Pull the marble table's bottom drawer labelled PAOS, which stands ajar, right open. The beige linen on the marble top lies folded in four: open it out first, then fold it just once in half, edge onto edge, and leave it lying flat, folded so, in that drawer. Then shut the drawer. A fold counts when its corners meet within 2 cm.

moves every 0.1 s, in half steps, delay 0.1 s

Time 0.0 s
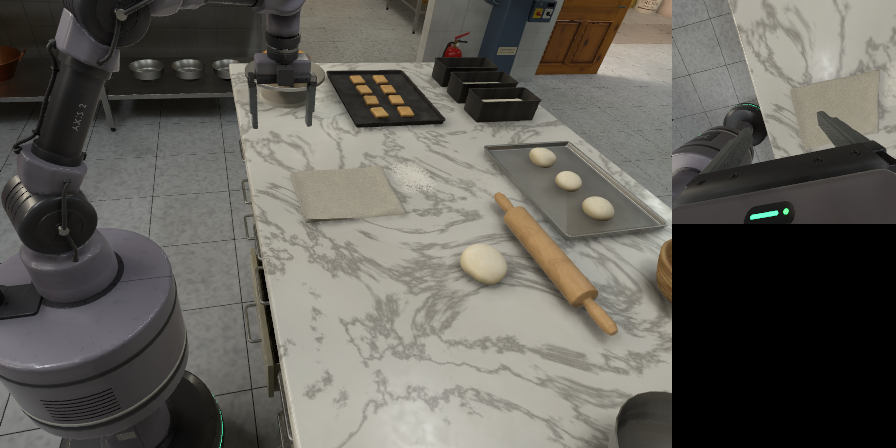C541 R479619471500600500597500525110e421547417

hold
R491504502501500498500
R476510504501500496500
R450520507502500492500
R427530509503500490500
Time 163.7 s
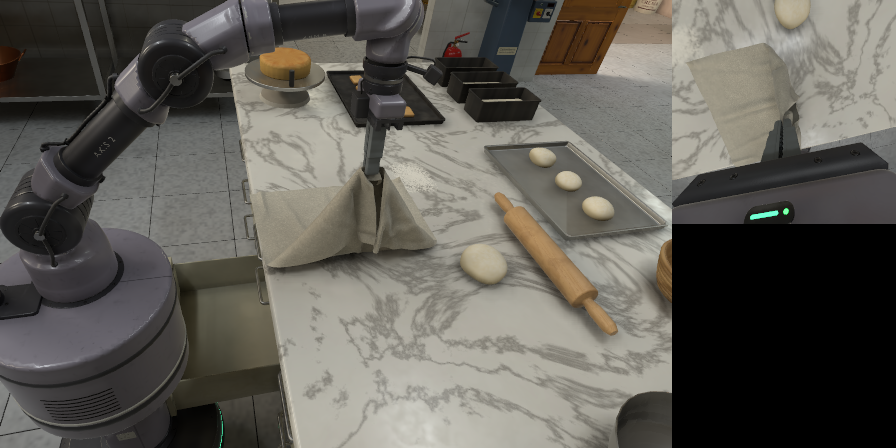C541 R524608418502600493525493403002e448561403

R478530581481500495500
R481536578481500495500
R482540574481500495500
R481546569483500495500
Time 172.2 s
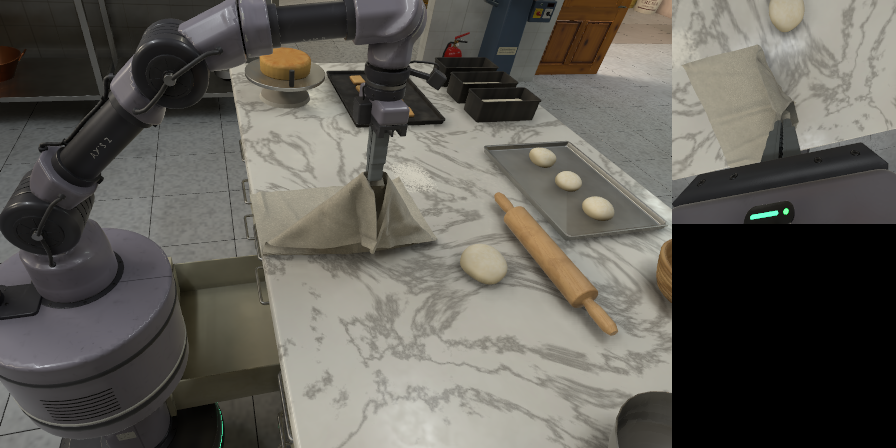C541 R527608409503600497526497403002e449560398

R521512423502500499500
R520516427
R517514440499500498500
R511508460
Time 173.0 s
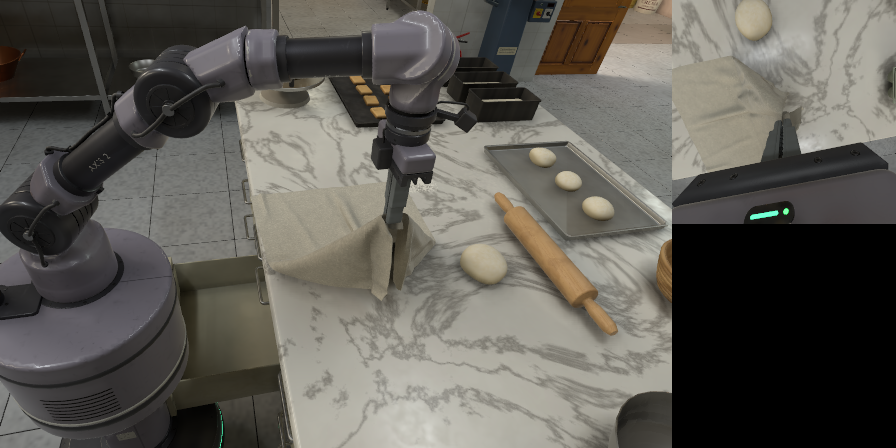C541 R533611386504600500526499403002e453564388

hold
hold
hold
hold
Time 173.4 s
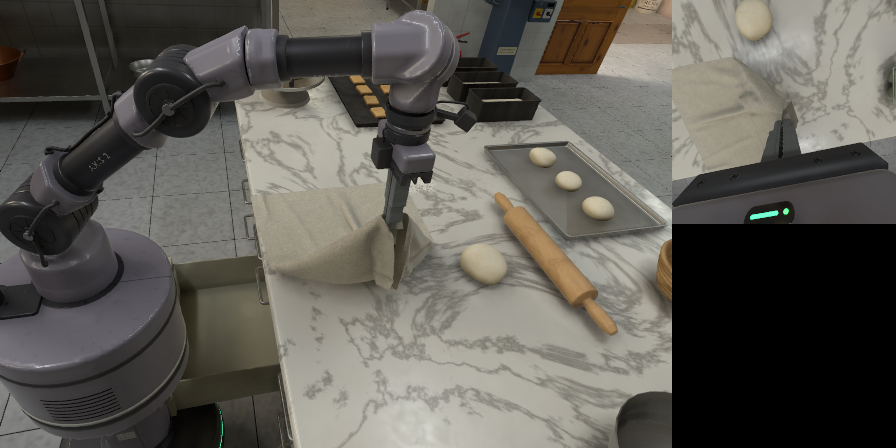C541 R533611386504600500526499403002e453564388

hold
hold
hold
hold
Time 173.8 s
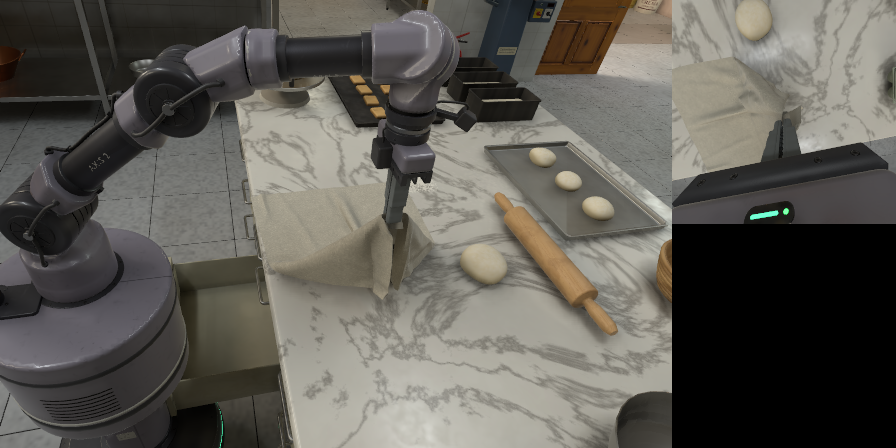C541 R533611386504600500526499403002e453564388

hold
hold
hold
hold
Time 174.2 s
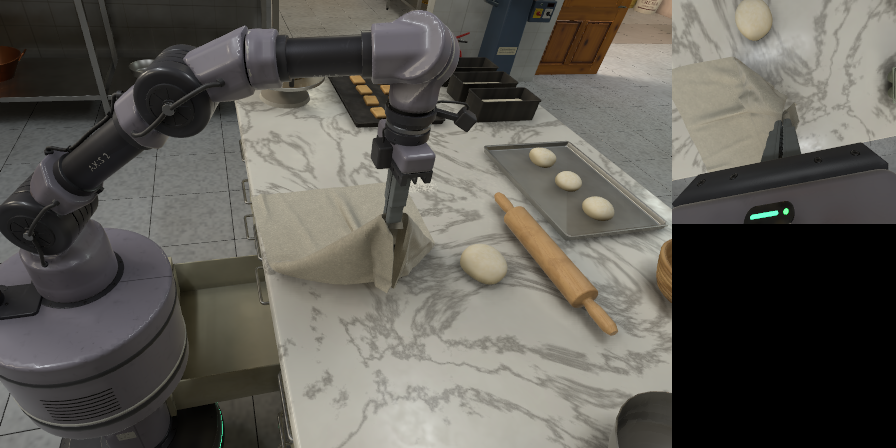C541 R533611386504600500526499403002e453564388

hold
hold
hold
hold
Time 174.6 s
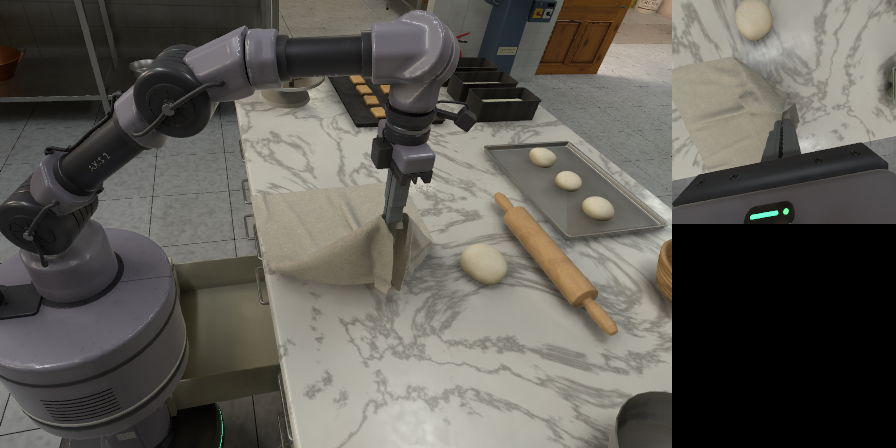C541 R533611386504600500526499403002e453564388

hold
hold
hold
hold
hold
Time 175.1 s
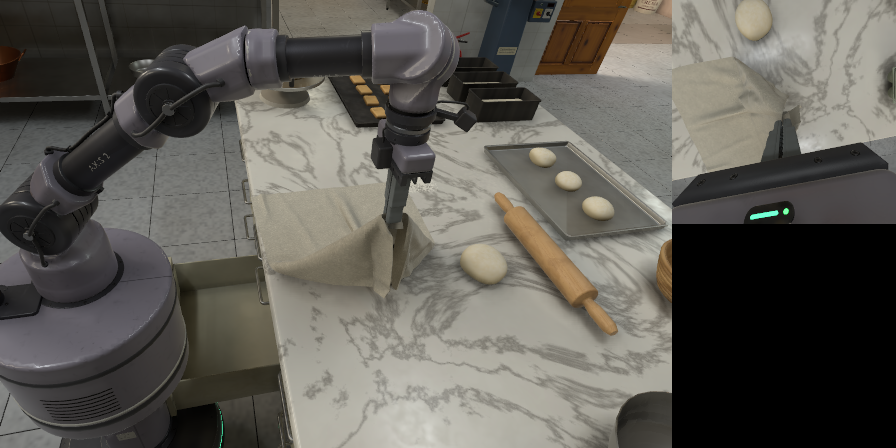C541 R533611386504600500526499403002e453564388

hold
hold
hold
hold
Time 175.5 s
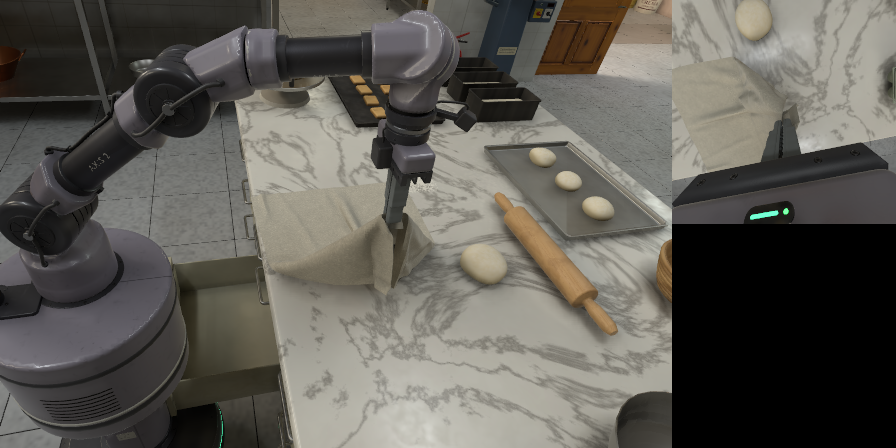C541 R533611386504600500526499403002e453564388

hold
hold
hold
hold
hold
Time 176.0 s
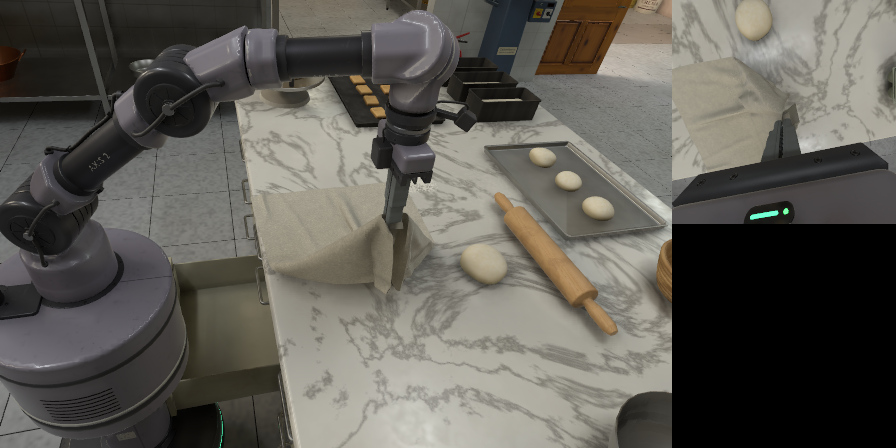C541 R533611386504600500526499403002e453564388

hold
hold
hold
hold
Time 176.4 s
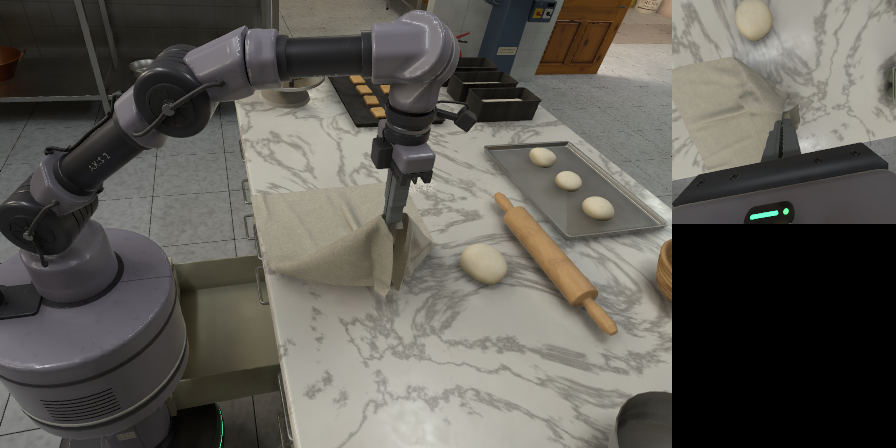C541 R533611386504600500526499403002e453564388

hold
hold
hold
hold
hold
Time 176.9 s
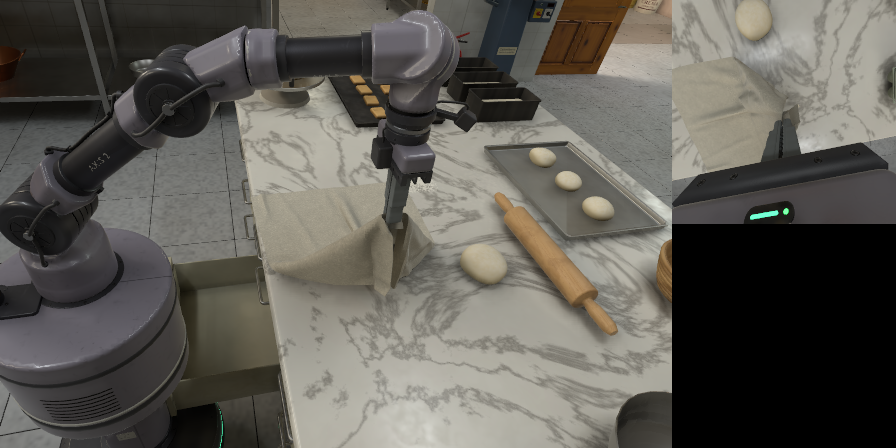C541 R533611386504600500526499403002e453564388

hold
hold
hold
hold
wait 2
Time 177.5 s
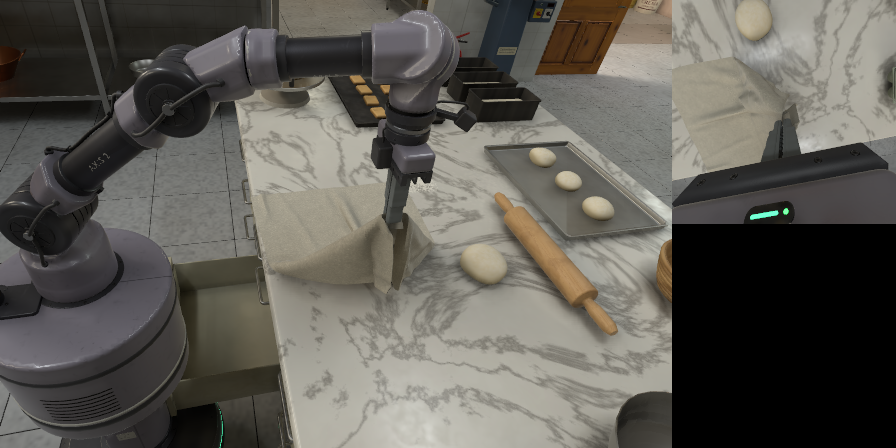C541 R533611386504600500526499403002e453564388

hold
hold
hold
hold
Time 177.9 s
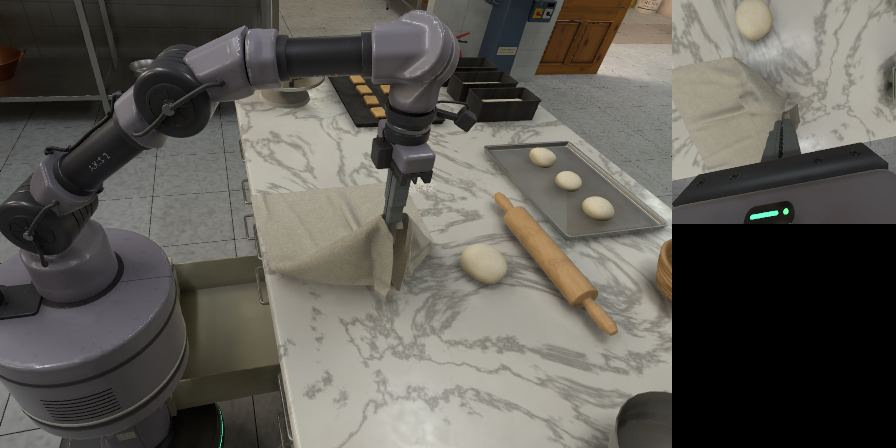C541 R533611386504600500526499403002e453564388

hold
hold
hold
hold
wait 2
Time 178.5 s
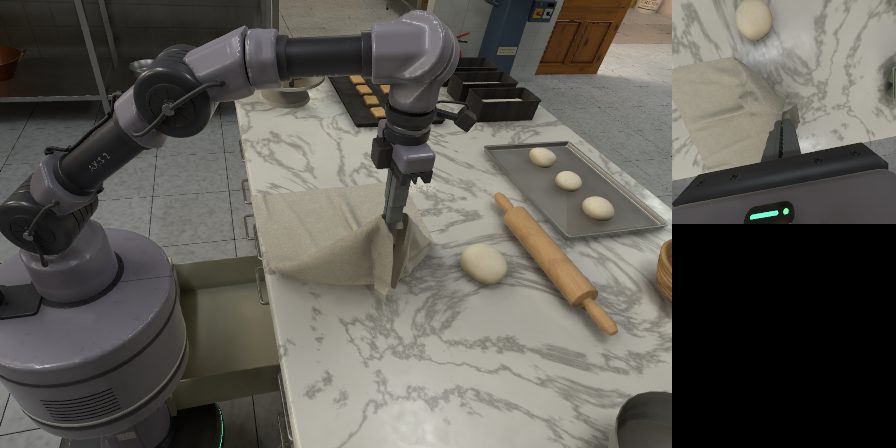C541 R533611386504600500526499403002e453564388

hold
hold
hold
hold
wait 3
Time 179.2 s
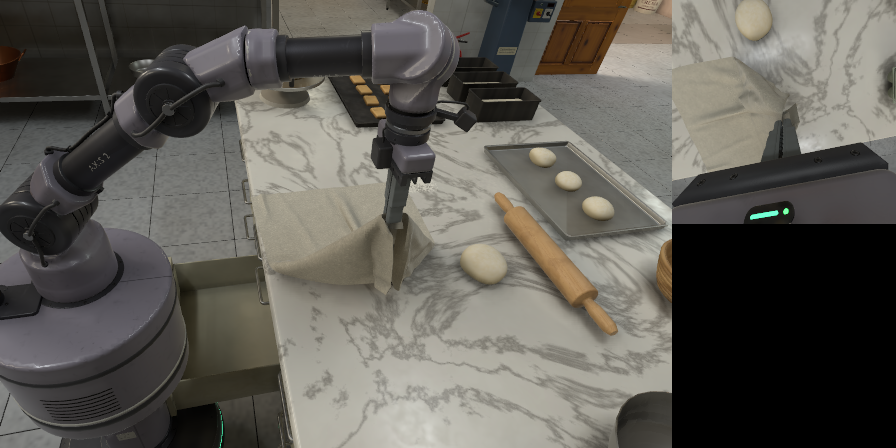C541 R533611386504600500526499403002e453564388

hold
hold
hold
hold
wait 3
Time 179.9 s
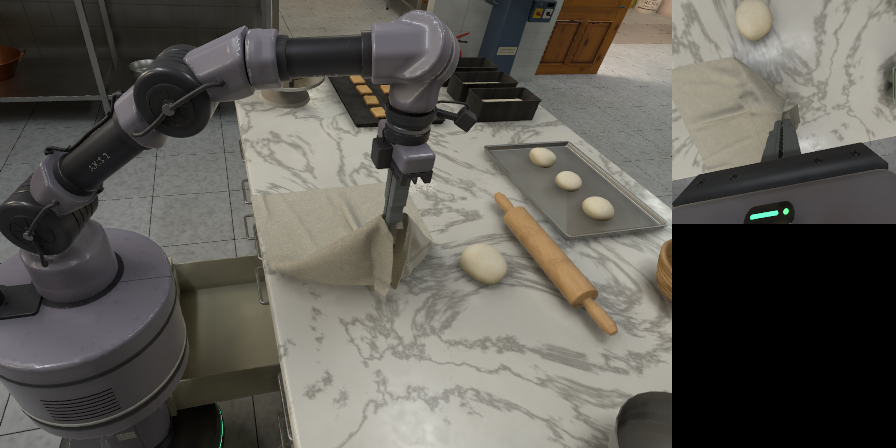C541 R533611386504600500526499403002e453564388

hold
hold
hold
R499500502
R496504515499500502500
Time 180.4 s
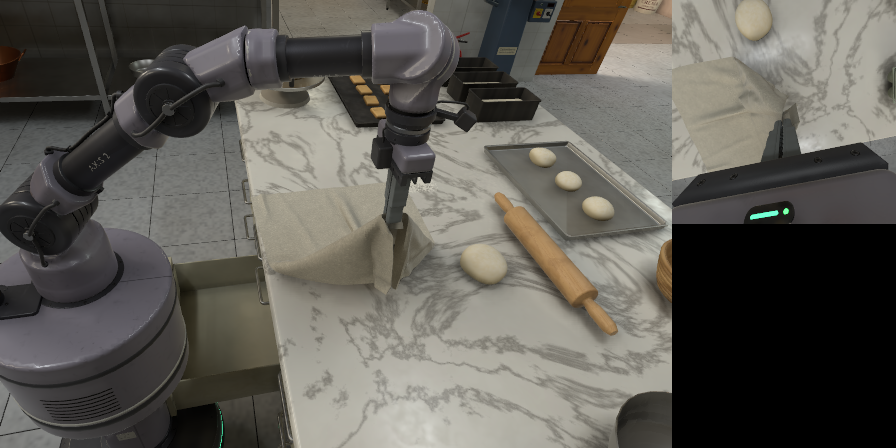C541 R533611386504600500526499403002e453564388

R491506533501500504500
R485508556499500504500
R482508574499500504500
R479500583495500503500
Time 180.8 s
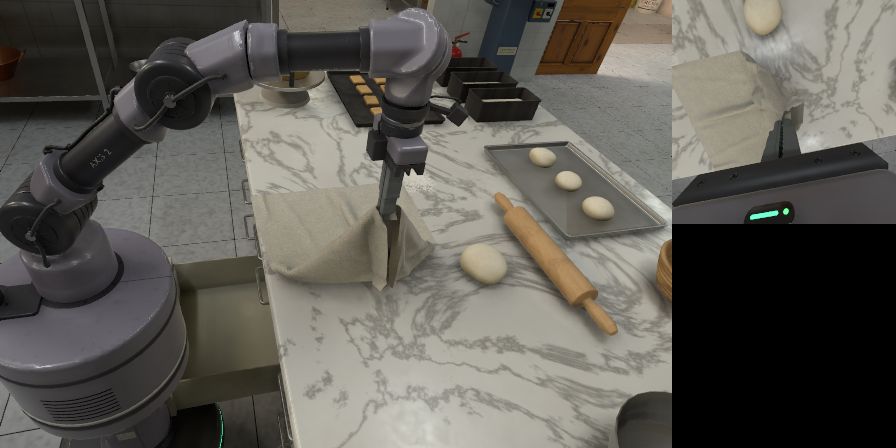C541 R530613395502600499526499403002e452563391

R479498581492500500500
R478504579488500497500
R478510579485500496500
R481520578483500495500
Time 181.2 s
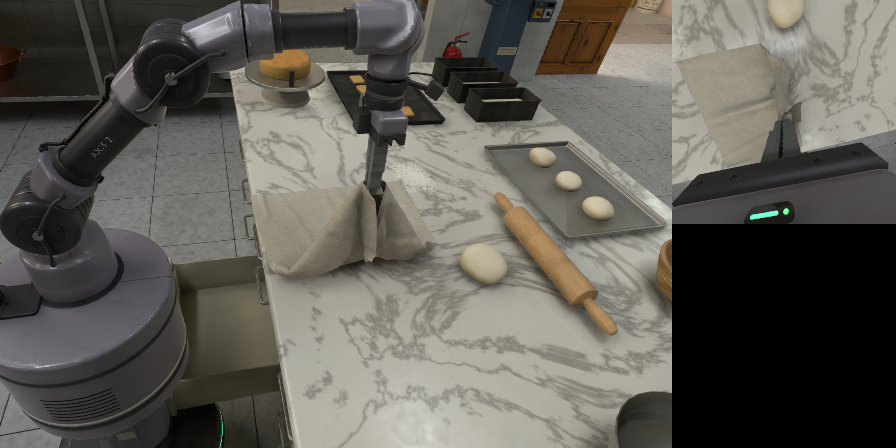C541 R526613413503600492525491404002e448560401

R481528576481500495500
R482534572481500495500
R483538570481500495500
R484546566481500495500
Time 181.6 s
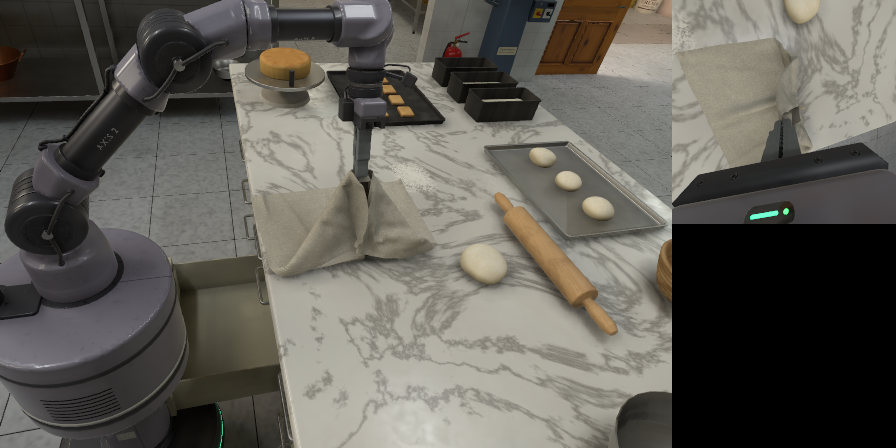C541 R522619427506597478525477406002e445560412

R485550562481500495500
R486556558483500495500
R487560554487500496500
R488558544490500497500
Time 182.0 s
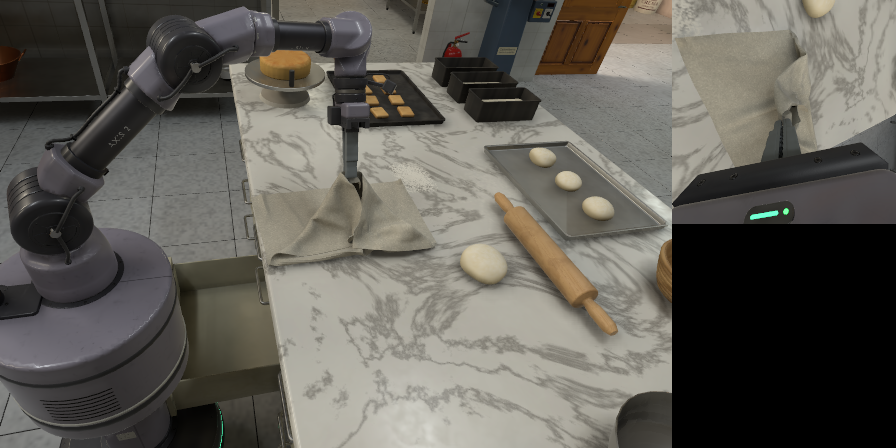C541 R518631443510592463523461411002e445565423

R490556537492500498500
R493554531494498498500
R494554528
R494554523
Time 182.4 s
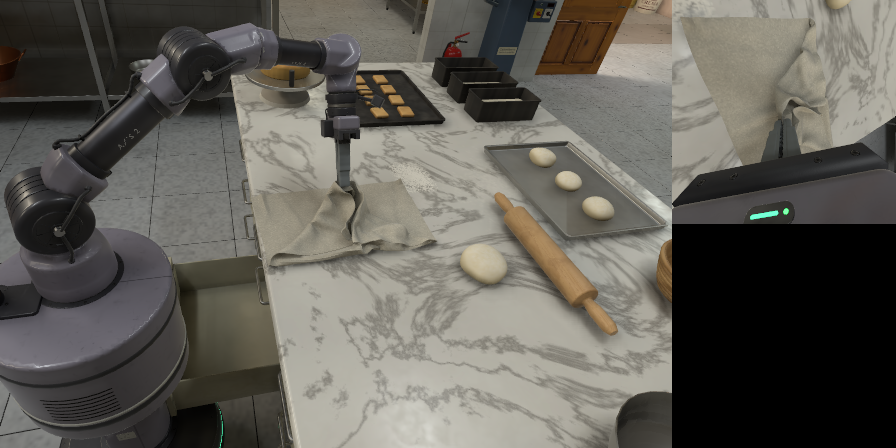C541 R516644451511590457523456413002e446572431

R494554523501500498500
R496546522
R498534514500500500500
R498518506
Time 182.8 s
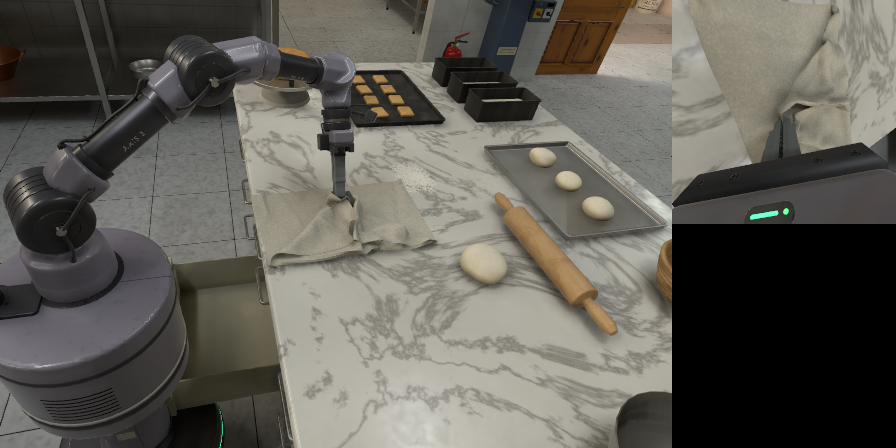C541 R515654455512589457523455413002e447576435

hold
hold
hold
R500500500
hold
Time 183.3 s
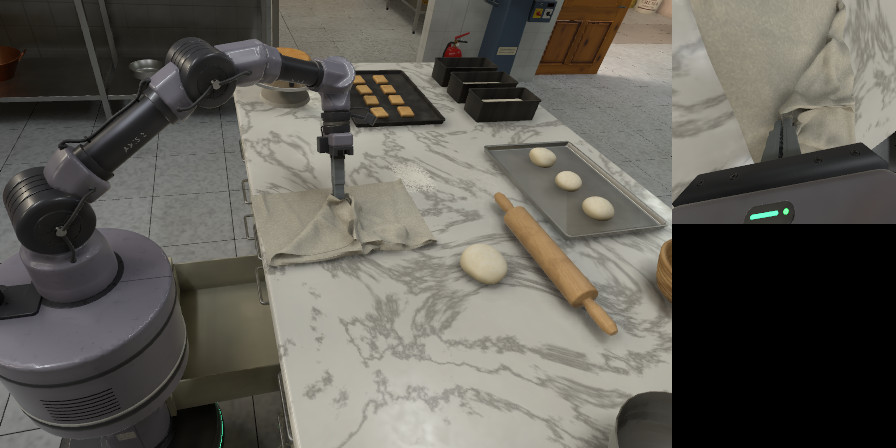C541 R515656456511590457523456413002e447577436

R500500500500500500520
hold
R500498500
hold
R500498500
R500498500
R500494500
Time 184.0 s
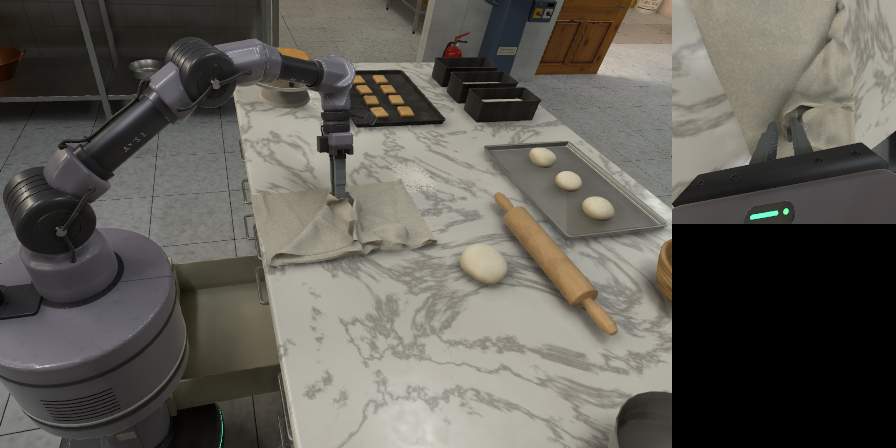C541 R515656456511590457523456413022e447577436

R498482506
R497466512500500500504
R492442512502500501500
R488420507506500502516
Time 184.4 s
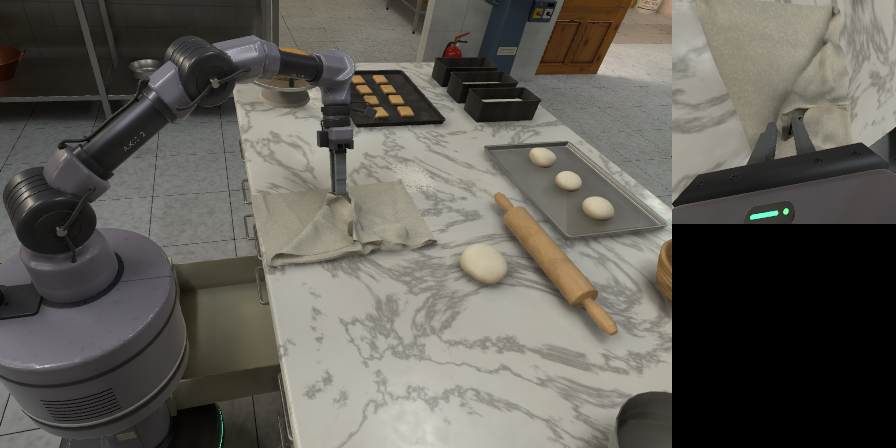C541 R514652457512590457523456413026e446577436

R484412483512500503500
R481414457517500505515
R481416443521500506500
R481416443521502508516
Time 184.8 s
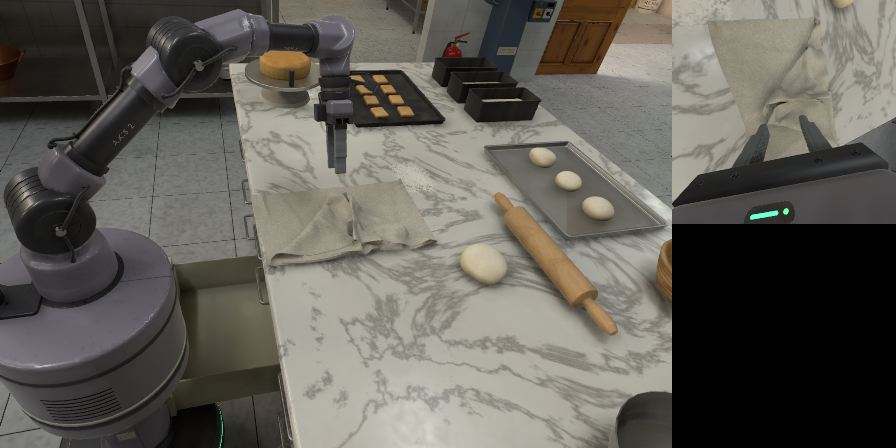C541 R511634454511593465524464410058e441566429

R481416443521502508500
R481416443521500508516
R479416440521500508500
R481418443519500507514
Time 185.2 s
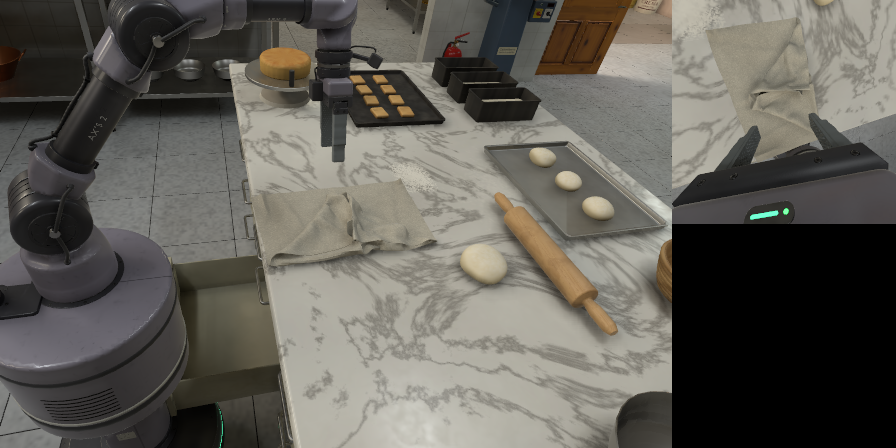C541 R507615442506598481525480405090e434553415

R481420443519502507500
R482424445519502507506
R486442459515500506500
R490462475507500504500
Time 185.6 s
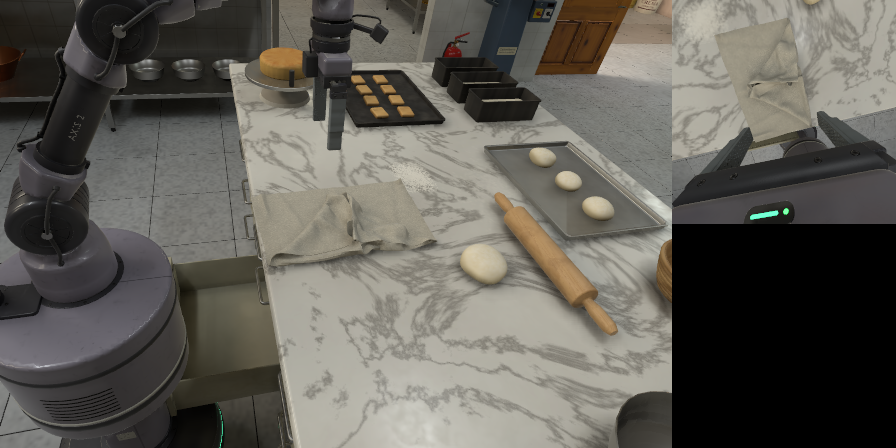C541 R503597429502600497525496403110e429547404

R495484488503500503500
R499496496
hold
hold
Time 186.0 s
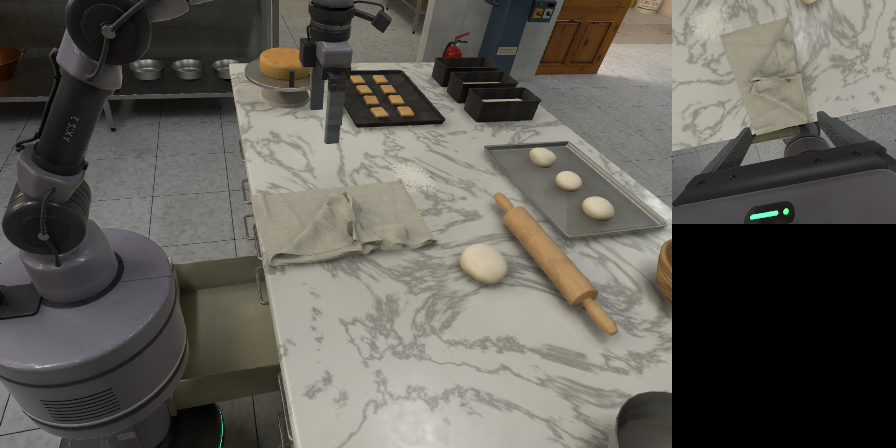C541 R502592426500600501526501403110e429547402

hold
hold
R504510499500492500495
R511526499500480500482
R523548500498464499500
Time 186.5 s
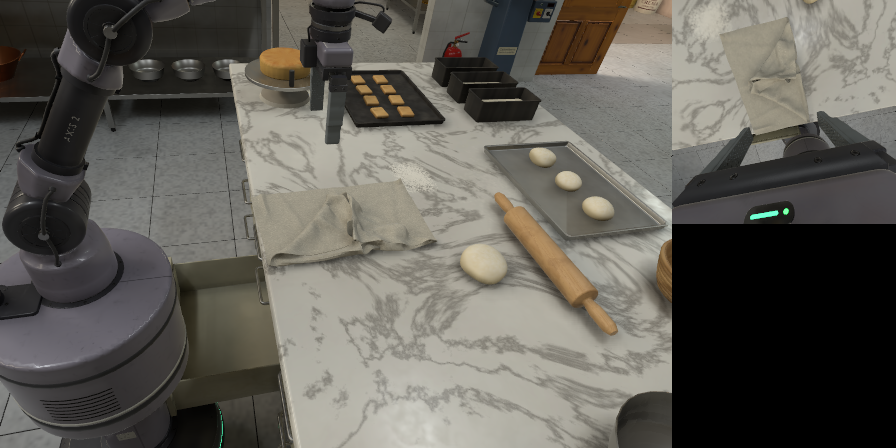C541 R502593426500600501528501404110e429547402

R531566502500448500474
R537580502501436498500
R540588499501428498484
R542590499501426498500
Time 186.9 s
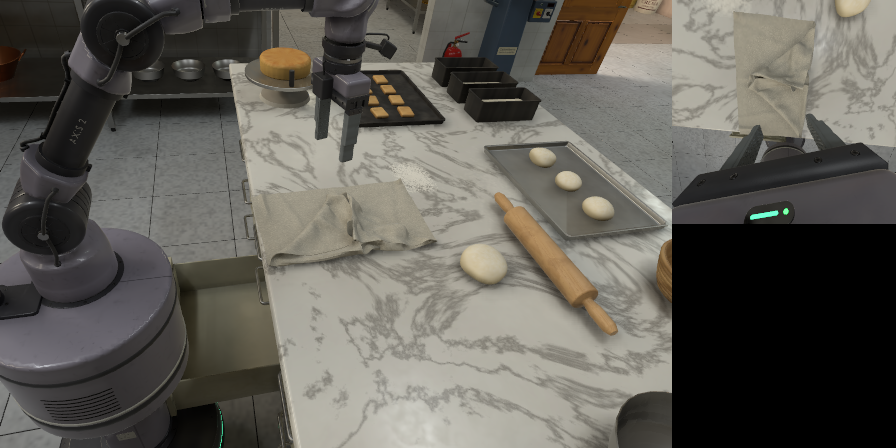C541 R508607426499600501561501421074e433549402

R543592502501428498483
R541590501501428496500
R539588501501432496495
R529578500501450496500
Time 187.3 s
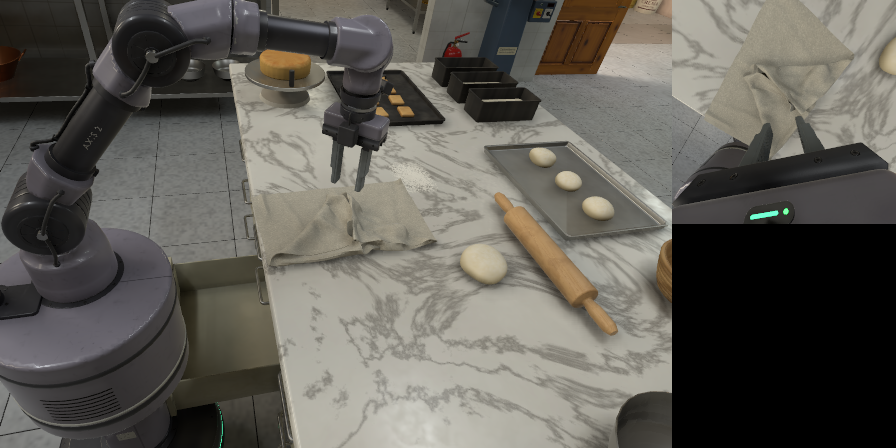C541 R517627426499600501594501465041e441555404

R518568501499470498500
R508560500499486498500
R504554501
R500544500
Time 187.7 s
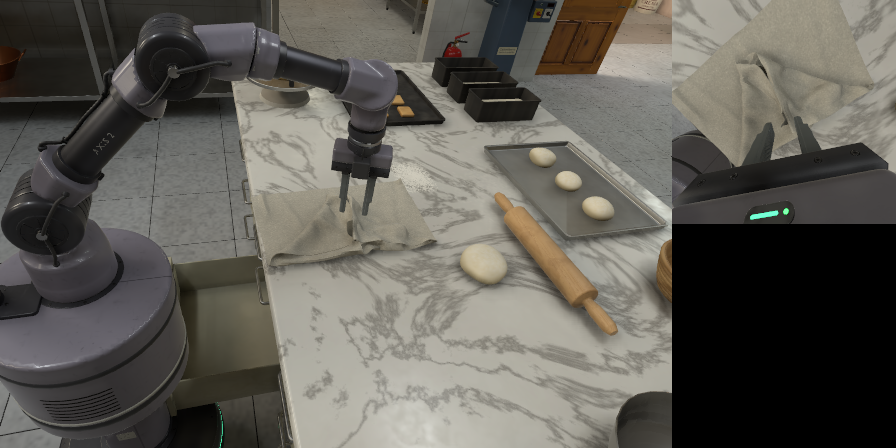C541 R522643427499600500600501491036e447560405

R500534500501500498491
R500518500
hold
R500500500
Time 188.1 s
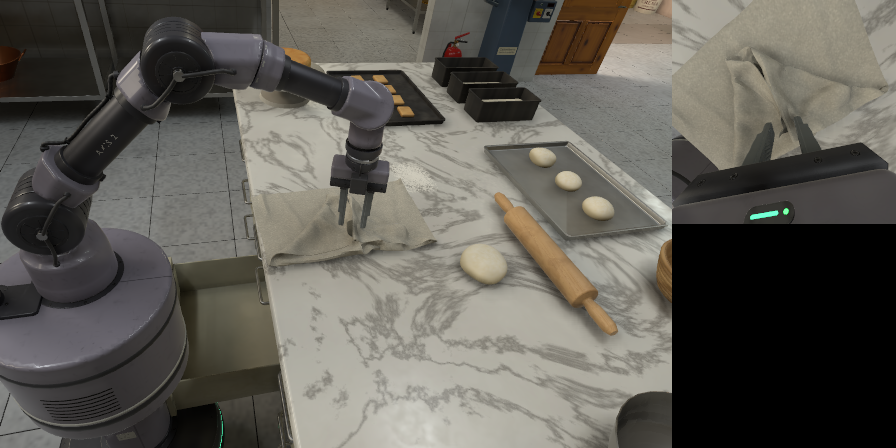C541 R522650427500600500600500491036e448561405

hold
hold
R500498500500500500492
hold
